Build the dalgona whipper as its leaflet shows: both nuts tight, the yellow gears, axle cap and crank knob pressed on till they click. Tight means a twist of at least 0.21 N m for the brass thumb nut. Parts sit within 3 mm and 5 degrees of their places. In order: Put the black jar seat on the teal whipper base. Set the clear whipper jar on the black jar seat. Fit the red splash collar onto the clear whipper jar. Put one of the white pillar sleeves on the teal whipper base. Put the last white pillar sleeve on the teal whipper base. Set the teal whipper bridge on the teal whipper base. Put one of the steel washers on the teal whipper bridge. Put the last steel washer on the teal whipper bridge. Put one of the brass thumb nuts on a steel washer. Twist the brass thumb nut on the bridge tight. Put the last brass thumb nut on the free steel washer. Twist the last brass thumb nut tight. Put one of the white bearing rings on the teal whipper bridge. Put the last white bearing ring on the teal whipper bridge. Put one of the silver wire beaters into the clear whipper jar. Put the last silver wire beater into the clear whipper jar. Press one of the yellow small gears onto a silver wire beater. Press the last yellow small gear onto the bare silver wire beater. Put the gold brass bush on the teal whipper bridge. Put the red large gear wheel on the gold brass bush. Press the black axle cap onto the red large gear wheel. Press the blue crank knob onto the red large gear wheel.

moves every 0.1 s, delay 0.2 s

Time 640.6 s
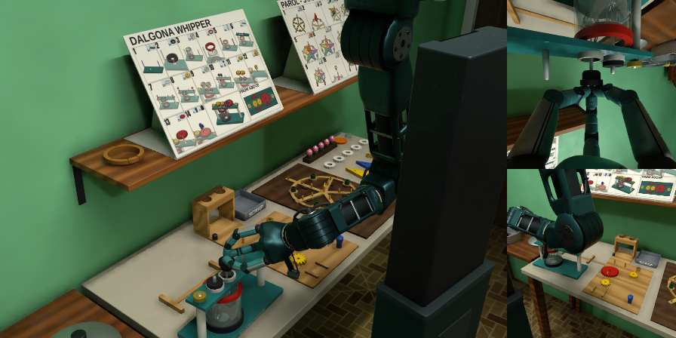C527 R486674496411543516463453420000t500489651i509505652m497502648e578634518

R500503500t501507496i492491494m500496498
Rt501508496i493491494m500496499
Rt501508496i493491494m500496499
Rt501507496i493491494m500496499
Rt501507497i493491495m500496499
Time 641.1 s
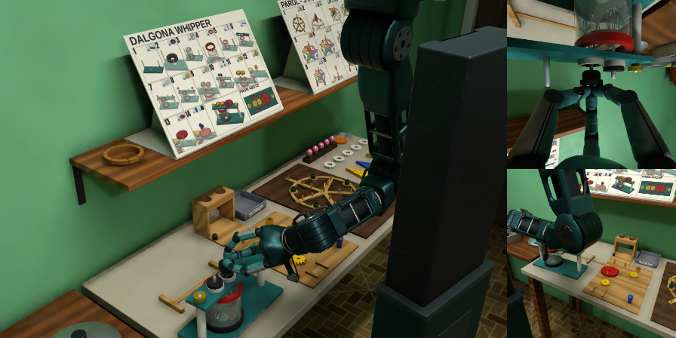C527 R486676496411542517463453420000t500489652i509505652m497502648e577634518

R500502500t501507497i493491495m500496499
R501503500t501507496i493491495m500496499
R501503500t501508496i493491495m500496499
R501503500t501508496i493491495m500496499
R500503500t501507496i493491494m500496499
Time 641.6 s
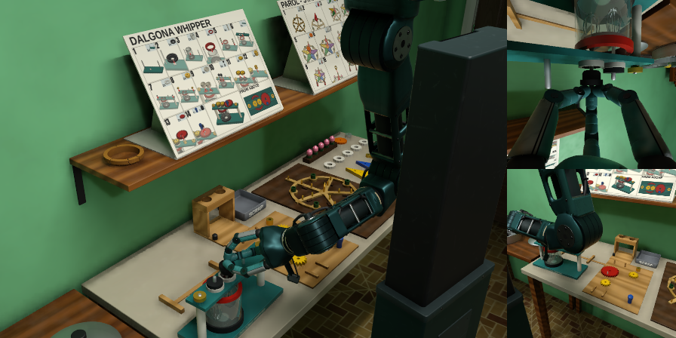C527 R486677497411542517463453420000t500489652i509505652m497502648e577634518

R500503499t501507496i492491494m500496499
R500503499t501507496i493491494m500496499
R501503500t501507497i493491495m500496499
R500503500t501507497i493491495m500496499
R500504499t501508496i493491495m500496499
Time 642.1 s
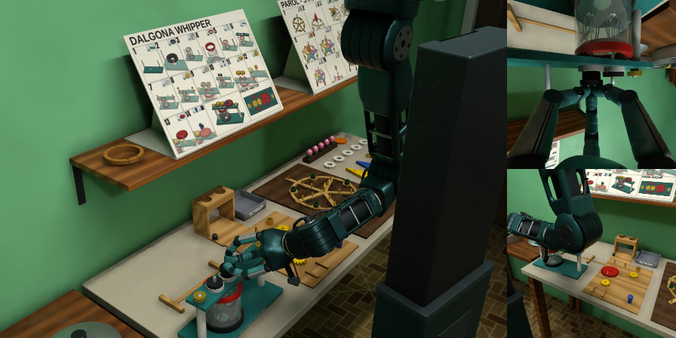C527 R487679496411542517463453420000t500489651i509505651m497502648e577634518

R499504499t501508496i493491495m500496499
R499503500t501508496i493491495m500496499
R500503501t501508496i493491495m500496499
R500503500t501507496i493491495m500496499
R501502500t501507496i493491495m500496499
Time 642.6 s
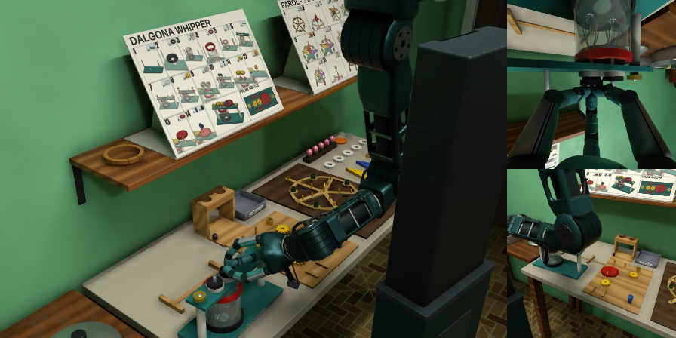C527 R486681496411542517463453420000t500489652i509505652m497502648e577634518

R501502500t501507496i492491495m500496499
R501502500t501508497i492491495m500496499
R500502499t501508496i493491494m500496499
Rt501507496i493491494m500496499
R500500500t501506497i493491495m500496499
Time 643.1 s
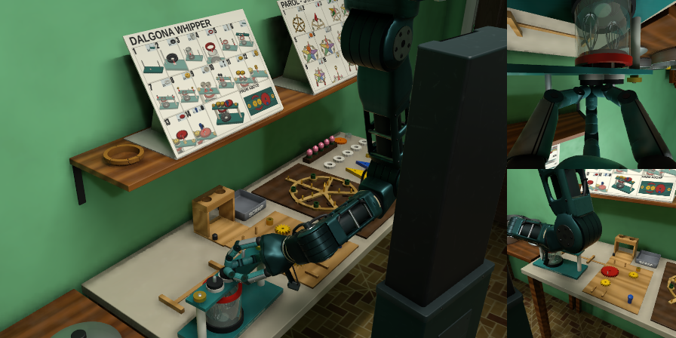C527 R487682496411542517463453420000t500489652i509505652m497502648e576634518

Rt501506497i493491495m500496499
Rt501507497i493491495m500496499
Rt501508496i493491495m500496499
Rt501508496i493491495m500496499
Rt501507497i493491495m500496499
Rt501507497i493492495m500496499
R500499500t500503499i497496498m500498500
Rt500499500i501500500m499500500
R500497500
R499495501t500498500i501501500m498501500
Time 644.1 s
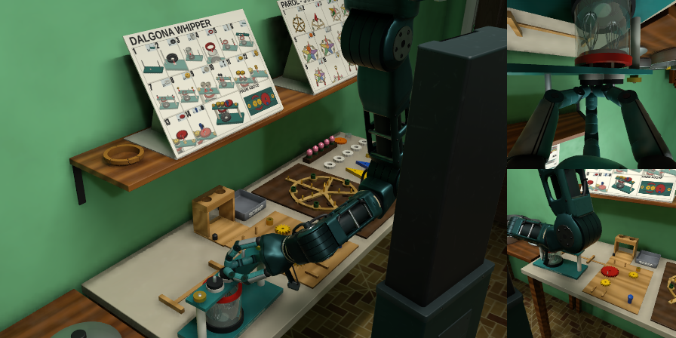C527 R487682496411542517463453420001t500488652i510506652m497502648e577634518

R500493501t500498499i501501499m497502500
R501490501t500497499i503501499m497502500
R501488500t500497500i503502500m495503502
R501487500m493504504
R501491500i502501501m493504504
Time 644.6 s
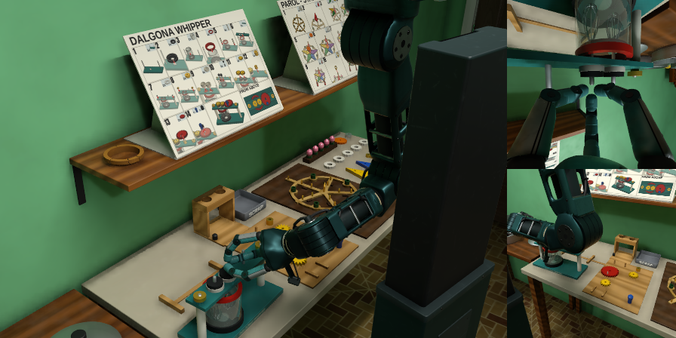C527 R487677497411542517463453420009t500485652i513507651m493504648e577634518

R500496501t500499501
Rm497502501
hold
Rt500499500m498501500
R497498504500502498500t500498500i502501500m498501500
R494496509500504495500t500499500i501501500
